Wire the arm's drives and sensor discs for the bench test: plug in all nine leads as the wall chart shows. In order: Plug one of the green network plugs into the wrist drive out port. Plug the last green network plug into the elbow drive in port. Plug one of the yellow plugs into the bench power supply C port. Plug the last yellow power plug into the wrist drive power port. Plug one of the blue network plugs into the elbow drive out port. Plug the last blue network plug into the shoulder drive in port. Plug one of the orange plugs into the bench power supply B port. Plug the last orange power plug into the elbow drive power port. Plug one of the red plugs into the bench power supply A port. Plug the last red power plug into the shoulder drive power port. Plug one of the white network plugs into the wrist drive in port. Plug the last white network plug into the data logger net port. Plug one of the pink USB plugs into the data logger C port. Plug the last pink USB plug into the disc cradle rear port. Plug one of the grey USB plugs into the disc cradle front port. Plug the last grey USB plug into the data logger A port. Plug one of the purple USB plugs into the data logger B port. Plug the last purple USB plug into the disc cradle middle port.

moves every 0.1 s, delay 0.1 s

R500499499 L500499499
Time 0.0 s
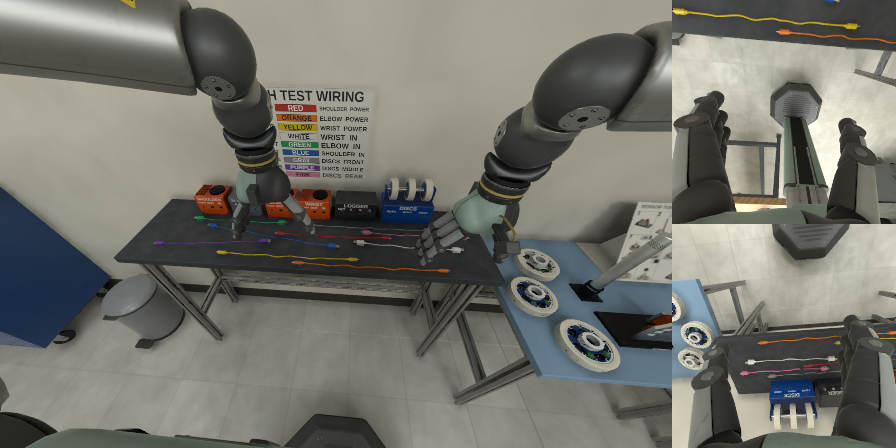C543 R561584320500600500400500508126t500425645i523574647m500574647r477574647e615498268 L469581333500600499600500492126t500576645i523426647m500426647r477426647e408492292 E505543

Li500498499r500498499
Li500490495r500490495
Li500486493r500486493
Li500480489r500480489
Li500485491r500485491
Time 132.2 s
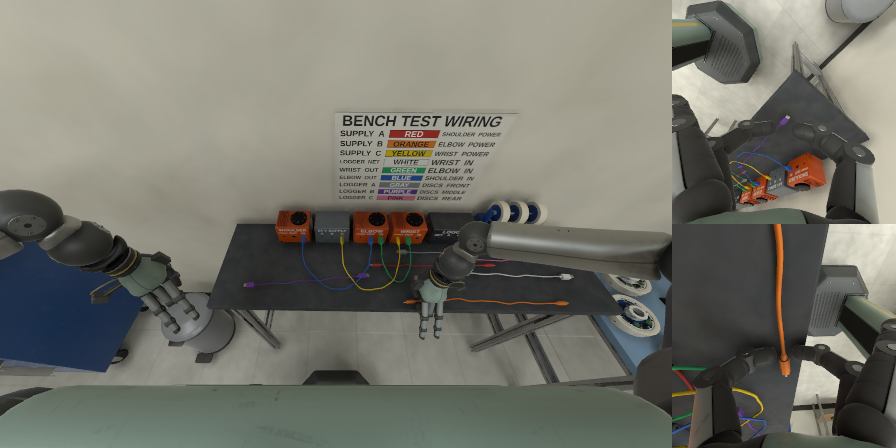C551 R563674314483598493510495401015t500483628i523602629m500516631r477602629e629564286 L403635308518598505444506583015t500517629i523398630m500484631r477398630e355552242 E500551

hold
R499502498t500502501m500497500
R497501498t500504501m500495500
Rm500495500
Rt500503501m500495500
Rt500503501m500495500
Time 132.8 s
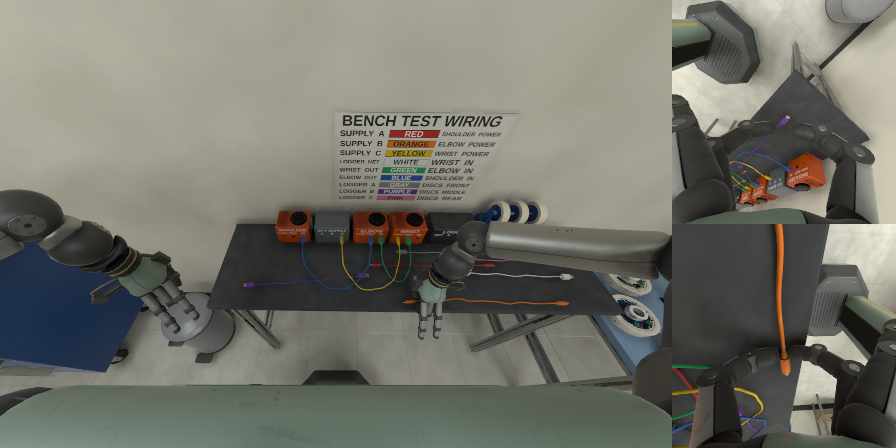C551 R562674314483598493510495401008t500486628i523603629m500512631r477602629e629564286 L402635308518598505444506583015t500517629i523398630m500484631r477398630e355552242 E500551

Rm500495500
Rt500503501m500495500
Rt500500499i500499501m500497499
Rt500504498i500495504m500491495r500497503
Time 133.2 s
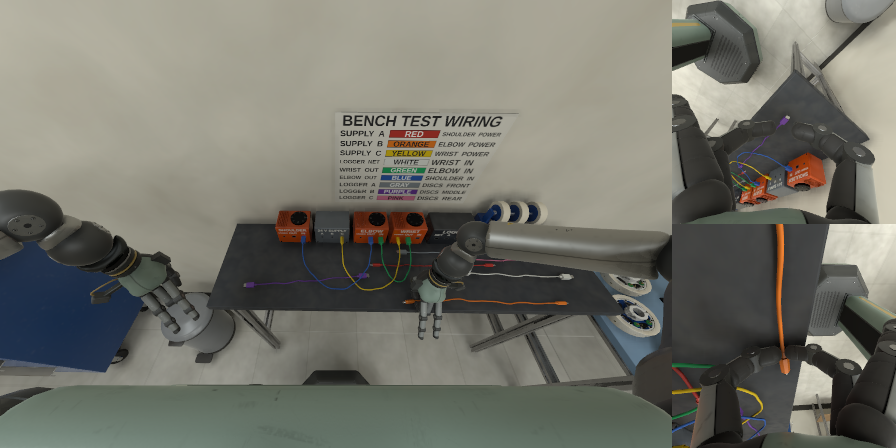C551 R562674314483598493510495401002t500488629i523603629m500508631r477602629e629564286 L403635308518598505444506583015t500517629i523398630m500484631r477398630e355552242 E500551

Rt500508495i500494505m500486491r500495504
Rt500509495i500494505m500485490r500494505
Ri500494505r500494505
Ri500494505r500494505
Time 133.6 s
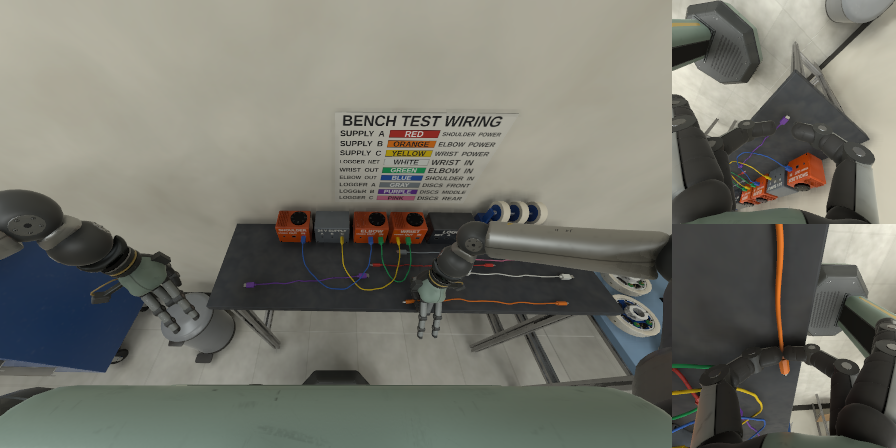C551 R562674314483598493510494401000t500489628i523598633m500506630r477598633e629564286 L403635308518598505444506583015t500517629i523398630m500484631r477398630e355552242 E500551

Ri500498501r500499501
Ri500506495r500507494
Ri500505496r500507495
Ri500508494r500507494
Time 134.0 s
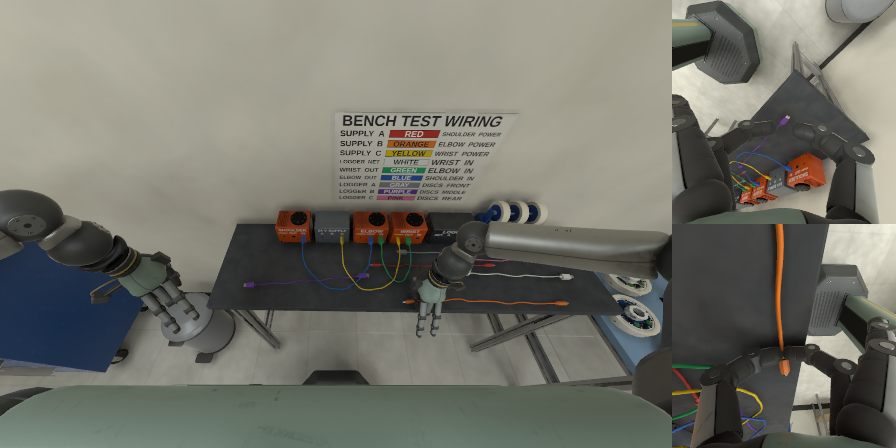C551 R562674314483598493510494401000t500489628i523594636m500506630r477596635e629564286 L403635308518598505444506583015t500517629i523398630m500484631r477398630e355552242 E500551

Ri500506495r500504496
hold
hold
hold
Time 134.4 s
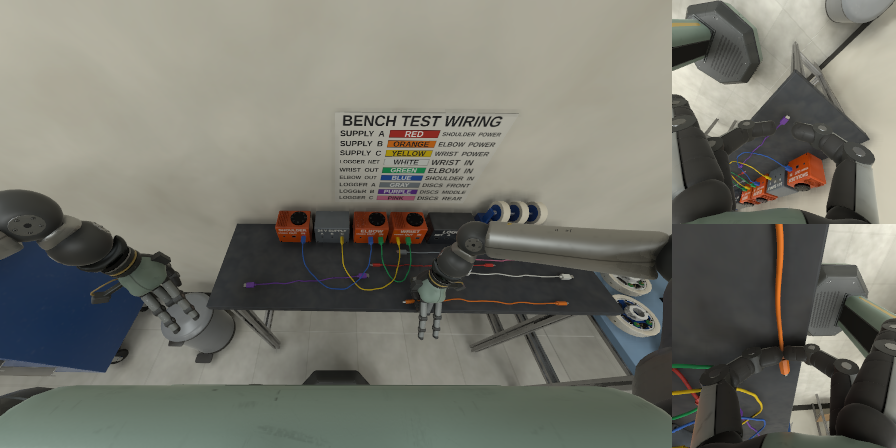C551 R562674314483598493510494401000t500489628i523603629m500506630r477602629e629564286 L403635308518598505444506583015t500517629i523398630m500484631r477398630e355552242 E500551

hold
hold
R501493499
R501483499
R500472499
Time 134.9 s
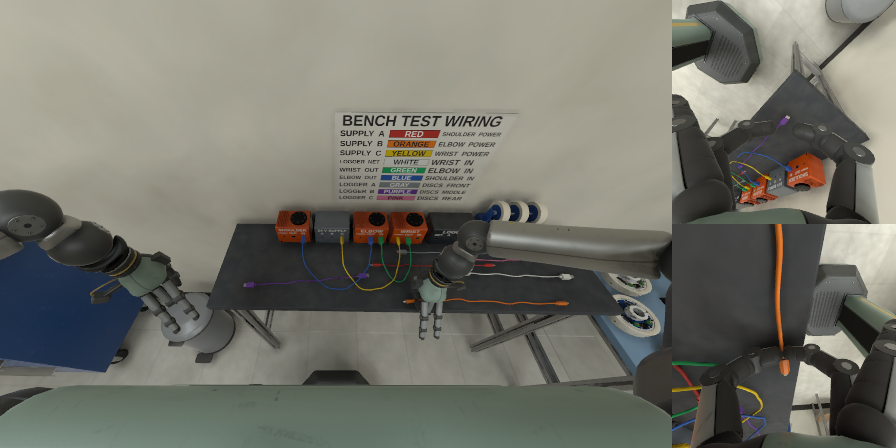C551 R562672314483598493510494401000t500489628i523603629m500506630r477603628e629564286 L402635307518598505444506583015t500517629i523398630m500484631r477398630e355552242 E500551

R497466499
R487468501500502500500e496485508
R475475503500504500500
R462485507500506500500 L500499500
